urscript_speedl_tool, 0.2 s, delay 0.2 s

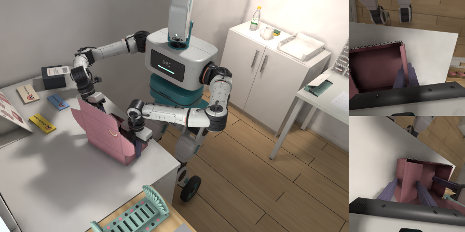R -239 911 907, 34 91 -23, 76 -41 -50, 64. L -72 958 797, 2 100 -1, 84 -2 -54, 9. Base. Camera 973, 7 67 74, 100 -10 0

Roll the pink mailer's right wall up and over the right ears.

speedl(in_tool([-0.001, -0.033, 0.042, 0.65, -0.02, -0.01]), a=5) # right
rq_move(177) # right
speedl(in_tool([0.001, 0.002, 0.000, 0.00, 0.00, 0.00]), a=5) # left
rq_move(255) # left
set_base([0.000, 0.000, 0.00])
